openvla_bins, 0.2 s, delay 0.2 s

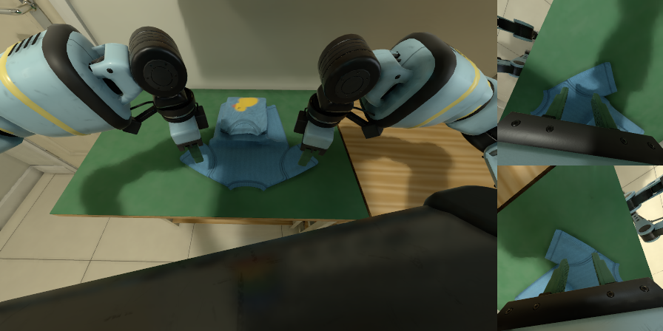R 143 -31 421, 0 52 85, -32 81 -50, 44. L -132 -39 418, -1 52 85, -35 -80 49, 44. Base. Camera 429, 0 -52 -85

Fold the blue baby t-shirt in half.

122 131 133 128 121 116 101 129 132 134 128 138 144 101 128 128 128
